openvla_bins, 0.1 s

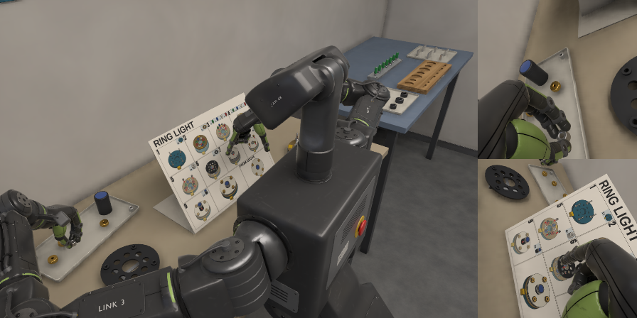R 26 -26 1077, 2 84 54, -99 10 -13, 72, tips 15 -12 123, 15 105 124, 7 44 75, -10 40 66, -21 39 60. L -428 209 933, 2 83 56, -21 55 -81, 6, tips 14 -36 125, 24 -57 126, 6 -57 125, -10 -41 59, -21 -40 54. Base. Camera 1614, -2 -83 -55

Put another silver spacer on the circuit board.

128 128 128 128 128 128 190 128 128 128 128 128 128 128 128 128 128 128 128 128 128 128 139 124 123 128 125 126 0 128 128 128 128 128 128 128 128 128 128 128 128 128 128 128 128 128 128
